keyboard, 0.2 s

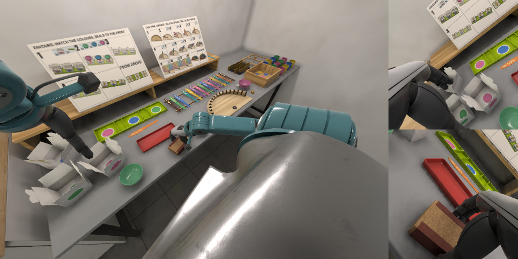R -71 536 371, -1 100 0, -82 -1 58, 72, tips 15 4 125, 21 90 126, 4 91 125. L -270 238 174, 0 100 0, 80 0 -60, 96, tips 15 12 123, 21 -106 124, 4 -106 125. Base. Head -53 49. Camera 1357, 0 76 65, 100 0 0

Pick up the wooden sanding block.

R> x2 thumb 0 1 0 index 0 -2 0 middle 0 -3 0
